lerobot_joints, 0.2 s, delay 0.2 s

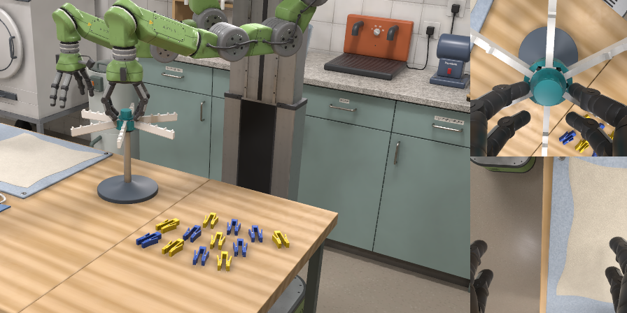R joints 46 -24 75 62 119 150 68, 346 -473 165, 0 0 -100, 100 7 0, 126, tips 18 -74 147, 18 74 147, -18 74 147, -18 -74 147. L joints -33 29 47 35 58 -145 33, 543 -107 234, 0 0 -100, -53 85 0, 41, tips 18 28 147, 18 -28 146, -18 -28 147, -18 28 146. Torso joints 835. Base. Camera 1740 828 741, -83 -42 -38, -47 88 5
{"right_j1.pos": 46.2, "right_j2.pos": -23.5, "right_j3.pos": 74.5, "right_j4.pos": 62.3, "right_j5.pos": 118.6, "right_j6.pos": 149.7, "right_j7.pos": 68.2, "right_grip.pos": 100, "right_thumb_x.pos": 18.4, "right_thumb_y.pos": -73.8, "right_thumb_z.pos": 146.7, "right_index_x.pos": 18.4, "right_index_y.pos": 73.7, "right_index_z.pos": 146.7, "right_middle_x.pos": -18.4, "right_middle_y.pos": 73.7, "right_middle_z.pos": 146.7, "right_ring_x.pos": -18.4, "right_ring_y.pos": -73.7, "right_ring_z.pos": 146.7, "left_j1.pos": -33.2, "left_j2.pos": 29.4, "left_j3.pos": 46.9, "left_j4.pos": 34.9, "left_j5.pos": 57.7, "left_j6.pos": -144.7, "left_j7.pos": 32.9, "left_grip.pos": 32, "left_thumb_x.pos": 18.0, "left_thumb_y.pos": 28.4, "left_thumb_z.pos": 146.6, "left_index_x.pos": 18.4, "left_index_y.pos": -28.2, "left_index_z.pos": 146.1, "left_middle_x.pos": -18.4, "left_middle_y.pos": -28.2, "left_middle_z.pos": 146.7, "left_ring_x.pos": -18.4, "left_ring_y.pos": 28.0, "left_ring_z.pos": 146.4, "t1.pos": 835.2, "forward.pos": 0.0, "left.pos": 0.0, "turn_left.pos": 0.0}

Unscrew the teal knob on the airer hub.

{"right_j1.pos": 46.3, "right_j2.pos": -23.6, "right_j3.pos": 74.6, "right_j4.pos": 62.3, "right_j5.pos": 118.6, "right_j6.pos": 149.7, "right_j7.pos": 68.1, "right_grip.pos": 100, "right_thumb_x.pos": 18.4, "right_thumb_y.pos": -73.8, "right_thumb_z.pos": 146.7, "right_index_x.pos": 18.4, "right_index_y.pos": 73.6, "right_index_z.pos": 146.7, "right_middle_x.pos": -18.4, "right_middle_y.pos": 73.6, "right_middle_z.pos": 146.7, "right_ring_x.pos": -18.4, "right_ring_y.pos": -73.6, "right_ring_z.pos": 146.7, "left_j1.pos": -34.6, "left_j2.pos": 34.6, "left_j3.pos": 36.2, "left_j4.pos": 42.0, "left_j5.pos": 60.6, "left_j6.pos": -148.4, "left_j7.pos": -17.2, "left_grip.pos": 32, "left_thumb_x.pos": 18.0, "left_thumb_y.pos": 28.3, "left_thumb_z.pos": 146.6, "left_index_x.pos": 18.4, "left_index_y.pos": -28.2, "left_index_z.pos": 146.1, "left_middle_x.pos": -18.4, "left_middle_y.pos": -27.9, "left_middle_z.pos": 146.1, "left_ring_x.pos": -18.4, "left_ring_y.pos": 27.6, "left_ring_z.pos": 146.4, "t1.pos": 835.2, "forward.pos": -0.1, "left.pos": -0.2, "turn_left.pos": 0.0}
